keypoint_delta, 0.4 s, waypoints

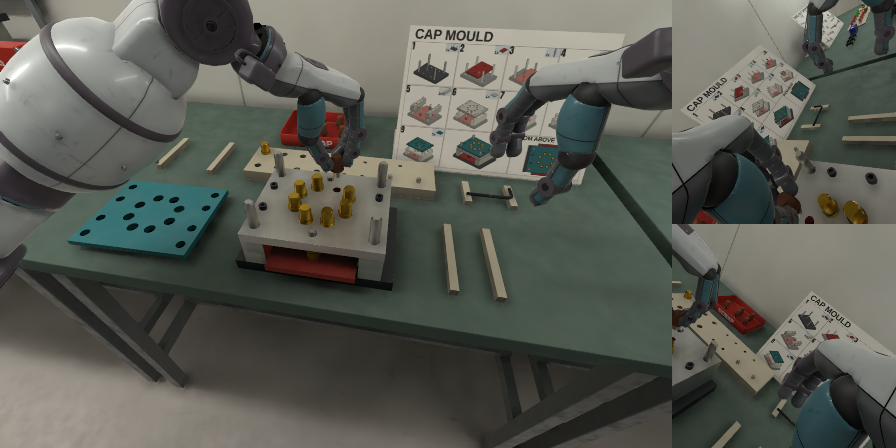R 244 219 331, -1 99 12, -9 -12 99, 70, tips 22 13 153, 33 103 155, 9 103 154. L 0 260 422, 10 99 7, -82 12 -56, 8, tips 21 -41 153, 33 -71 155, 9 -68 153. Base. Camera 412, 0 70 72, 100 0 0

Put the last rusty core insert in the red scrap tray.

R501500500499501497499500506t500500500i500500500m500500500 L480470570507499504493501496t502488496i498507497m499504498 B500500500
